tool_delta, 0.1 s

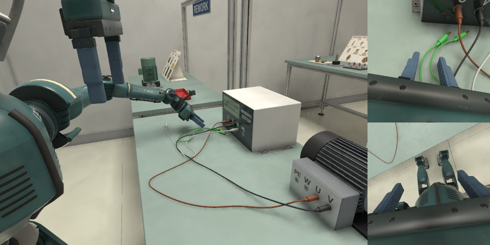R -126 77 370, 0 100 0, 3 0 -100, 110. L 61 435 1051, 71 70 2, 3 1 -100, 38. Base. Camera 469, -2 38 93, 100 6 0

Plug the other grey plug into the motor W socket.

R500500500 L501500501 B500500500
